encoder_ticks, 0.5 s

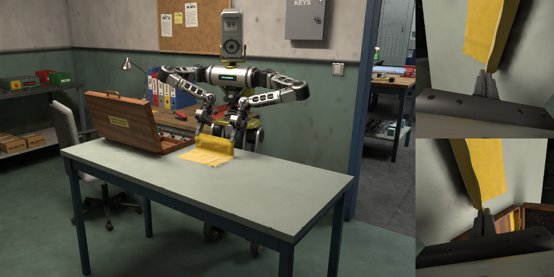R joints 98 14 -119 126 52 -83 40, 375 -51 94, 53 -9 -84, 83 -13 54, 2. L joints 84 58 -108 133 38 -67 -10, 411 178 95, 54 -8 -84, -83 14 -54, 2. Torso joints 468. Base. Camera 2037 950 680, -83 -47 -30, -49 87 -1
3163,2208,688,3477,2640,1108,2499,2,3002,2705,825,3560,2484,1287,1929,2,468,0,0,2048

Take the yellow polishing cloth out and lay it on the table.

3138,2164,661,3496,2603,1073,2569,0,2975,2720,783,3592,2388,1290,1988,0,466,0,0,2048
